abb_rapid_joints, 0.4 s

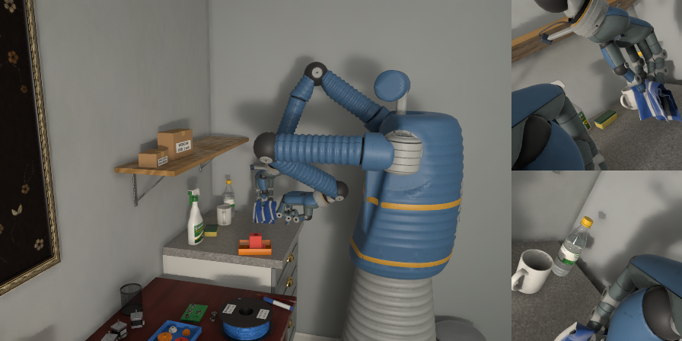R joints 132 -6 13 111 96 45 -30, 648 -284 1028, 4 -5 -100, 47 -88 6, 0, tips 28 66 196, 37 90 199, 7 85 198, -22 85 194. L joints 94 3 52 134 15 99 -41, 472 -77 1002, 37 -19 -91, -91 12 -40, 0, tips 36 -69 129, 32 -76 198, 11 -70 120, -18 -65 107. Torso joints 409. Camera 128 1709 1637, 26 -94 -21, -96 -27 0
T_ROB_R: MoveAbsJ [131.6,-5.8,13.4,111.0,96.1,45.3,-29.9], vmax, fine, tool0;
T_ROB_R: g_MoveTo 0.0;
T_ROB_R: Set_thumb [27.6,66.3,195.5];
T_ROB_R: Set_index [37.1,90.4,199.4];
T_ROB_R: Set_middle [7.1,85.4,197.5];
T_ROB_R: Set_ring [-21.8,84.9,194.0];
T_ROB_L: MoveAbsJ [93.7,3.3,52.0,133.9,14.7,99.5,-41.1], vmax, fine, tool0;
T_ROB_L: g_MoveTo 0.0;
T_ROB_L: Set_thumb [36.5,-69.4,129.0];
T_ROB_L: Set_index [31.8,-76.0,198.1];
T_ROB_L: Set_middle [10.6,-70.0,120.0];
T_ROB_L: Set_ring [-18.4,-64.6,106.7];
Set_torso [408.5];

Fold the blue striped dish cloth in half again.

T_ROB_R: MoveAbsJ [133.6,-6.8,10.9,116.5,83.4,40.7,-25.3], vmax, fine, tool0;
T_ROB_R: Set_thumb [29.5,83.3,189.4];
T_ROB_R: Set_index [36.4,76.3,194.2];
T_ROB_R: Set_middle [7.5,83.2,196.7];
T_ROB_R: Set_ring [-21.8,85.5,194.0];
T_ROB_L: Set_thumb [36.6,-70.4,128.4];
T_ROB_L: Set_index [31.2,-77.0,198.1];
T_ROB_L: Set_middle [10.4,-69.6,119.5];
T_ROB_L: Set_ring [-18.6,-64.0,107.2];
